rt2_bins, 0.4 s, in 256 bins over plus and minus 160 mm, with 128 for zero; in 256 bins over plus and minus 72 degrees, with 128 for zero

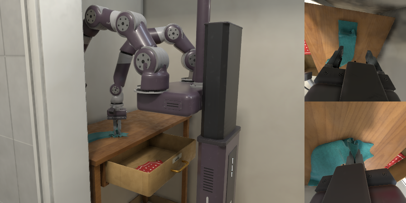R 376 18 817, 0 0 -100, -81 -58 0, 8. L 495 199 929, 1 0 -100, 100 -5 1, 71. Base. Camera -426 956 1203, 52 -83 -18, -85 -53 0

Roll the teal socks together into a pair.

0 135 131 147 134 118 128 243 127 125 128 128 128 157 50 128 128 128
